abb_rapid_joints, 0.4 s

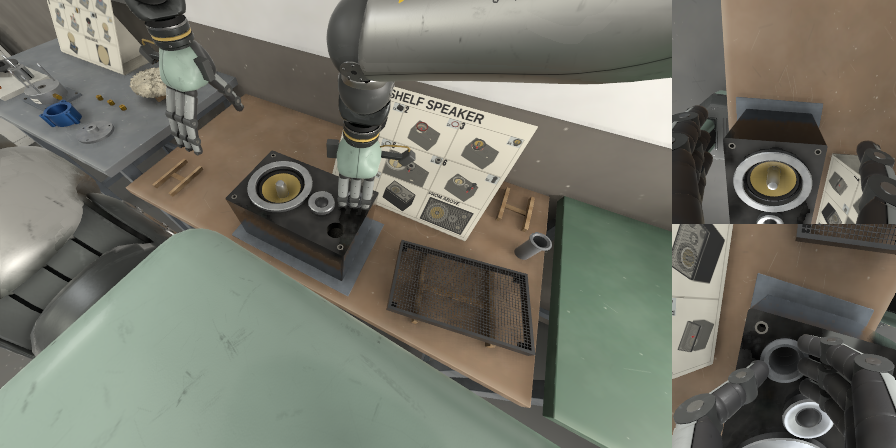R joints 122 -17 -107 84 -66 33 -11, 417 177 176, 0 -1 -100, -91 -41 1, 25, tips 0 -23 145, 23 21 146, 0 20 148, -23 21 147. L joints 8 132 -9 117 -69 37 -59, 361 494 263, -1 0 -100, 100 6 -1, 126, tips 0 76 145, 23 -74 147, 0 -74 147, -23 -74 146. Torso joints 657. Base. Camera 111 38 589, 45 27 -85, 52 -85 0
T_ROB_R: MoveAbsJ [121.7,-17.3,-106.8,83.8,-66.4,32.9,-11.0], vmax, fine, tool0;
T_ROB_R: g_MoveTo 25.2;
T_ROB_R: Set_thumb [0.0,-22.9,145.0];
T_ROB_R: Set_index [23.0,20.9,146.2];
T_ROB_R: Set_middle [0.0,20.1,147.8];
T_ROB_R: Set_ring [-23.0,20.6,146.6];
T_ROB_L: MoveAbsJ [7.8,132.4,-9.5,117.4,-68.9,37.0,-58.8], vmax, fine, tool0;
T_ROB_L: g_MoveTo 126.1;
T_ROB_L: Set_thumb [0.0,76.2,144.7];
T_ROB_L: Set_index [23.0,-73.9,147.0];
T_ROB_L: Set_middle [0.0,-74.4,146.8];
T_ROB_L: Set_ring [-23.0,-74.1,146.4];
Set_torso [657.1];
Set_base [0.0,0.0,0.0];

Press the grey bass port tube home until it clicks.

T_ROB_R: MoveAbsJ [122.8,-16.7,-105.8,84.3,-67.0,33.5,-11.0], vmax, fine, tool0;
T_ROB_R: g_MoveTo 48.4;
T_ROB_R: Set_thumb [0.0,-32.9,145.0];
T_ROB_R: Set_index [23.0,31.6,146.3];
T_ROB_R: Set_middle [0.0,36.5,147.8];
T_ROB_R: Set_ring [-23.0,31.4,146.6];
T_ROB_L: MoveAbsJ [7.9,132.4,-9.5,117.6,-68.9,37.0,-58.7], vmax, fine, tool0;
T_ROB_L: Set_thumb [0.0,76.1,144.7];
T_ROB_L: Set_index [23.0,-74.5,147.0];
T_ROB_L: Set_middle [0.0,-74.3,146.9];
T_ROB_L: Set_ring [-23.0,-74.2,146.2];
